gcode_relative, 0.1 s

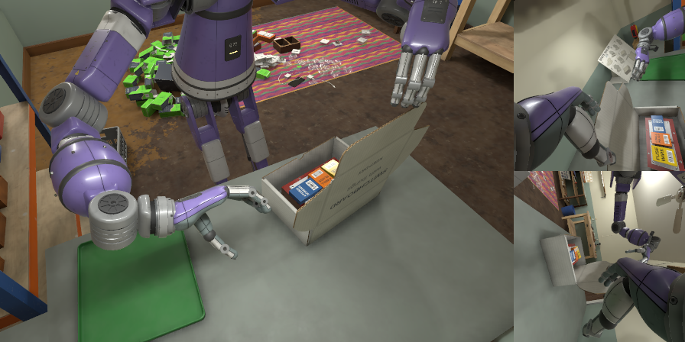R 536 -264 173, 61 49 -63, -35 87 34, 81, tips 15 -2 124, 20 95 125, 4 95 126, -13 95 122. L 537 66 354, 0 -1 -100, -62 78 -1, 80, tips 15 1 124, 21 -94 125, 4 -94 125, -12 -94 121. Base. Camera 820 -409 677, -58 35 -74, 54 84 -3

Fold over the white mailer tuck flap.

T1 G91 G1 X0.0 Y0.0 Z0.0 A0.0 B0.0 C0.0 S81.8
T2 G91 G1 X0.0 Y0.0 Z0.0 A0.0 B0.0 C0.0 S80.0
